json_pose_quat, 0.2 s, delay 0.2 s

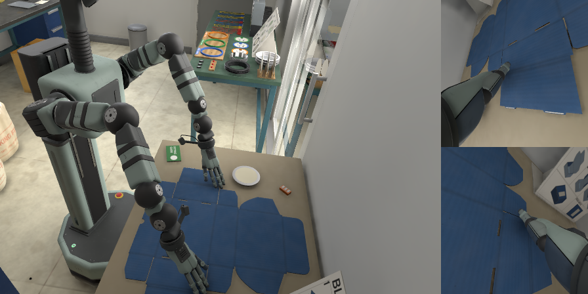R 620 -355 825, -18 7 -98, 92 -34 -19, 26, tips 47 87 63, 22 120 82, 3 131 83, -15 123 81. L 523 34 826, -16 11 -98, -81 55 20, 26, tips 46 -87 63, 21 -120 82, 2 -131 83, -15 -122 82. Base. Camera 809 -748 1628, -23 75 -62, 93 36 9
{"right": {"position": [0.620, -0.355, 0.825], "rotation": [0.078, -0.816, -0.570, 0.054], "gripper": 0.026, "thumb": [0.047, 0.087, 0.063], "index": [0.022, 0.120, 0.082], "middle": [0.003, 0.131, 0.083], "ring": [-0.015, 0.123, 0.081]}, "left": {"position": [0.523, 0.034, 0.826], "rotation": [0.044, 0.464, -0.881, -0.088], "gripper": 0.026, "thumb": [0.046, -0.087, 0.063], "index": [0.021, -0.120, 0.082], "middle": [0.002, -0.131, 0.083], "ring": [-0.015, -0.122, 0.082]}, "base": [0.000, 0.000, 0.000]}

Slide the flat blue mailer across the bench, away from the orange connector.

{"right": {"position": [0.582, -0.365, 0.823], "rotation": [0.084, -0.816, -0.570, 0.058], "gripper": 0.025, "index": [0.023, 0.122, 0.078], "middle": [0.003, 0.127, 0.088], "ring": [-0.015, 0.123, 0.080]}, "left": {"position": [0.485, 0.021, 0.824], "rotation": [0.047, 0.460, -0.882, -0.094], "gripper": 0.024, "index": [0.023, -0.121, 0.080], "middle": [0.005, -0.127, 0.087], "ring": [-0.014, -0.122, 0.082]}}
